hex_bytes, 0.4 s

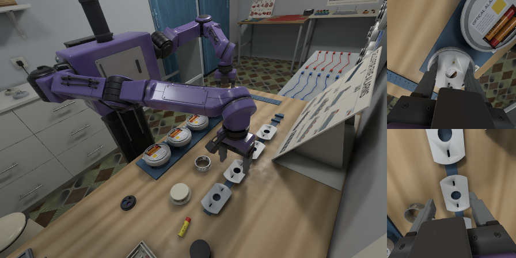R 74 436 358, 0 100 0, 76 0 -65, 70. L 109 425 782, 0 100 0, -96 0 28, 57. Base. Camera 485, -8 62 78, 99 13 0

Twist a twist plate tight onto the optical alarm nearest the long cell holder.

8008008008008008004127F880280D8087FE9A27D2800800800
